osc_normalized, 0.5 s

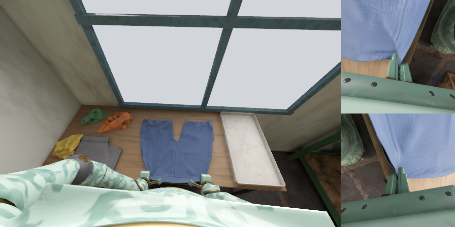R 255 -166 801, 42 2 -91, 91 3 42, 3. L 244 158 801, 43 1 -90, -90 -3 -43, 3. Base. Head 5 52. Camera 89 6 1651, 61 5 -79, 9 -100 0

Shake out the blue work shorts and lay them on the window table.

[-0.146, -0.011, 0.047, -0.009, -0.057, 0.001, 0.58, -0.152, -0.003, 0.044, 0.013, -0.044, 0.002, 0.58, 0.000, 0.000, 0.000, 0.000, 0.000]
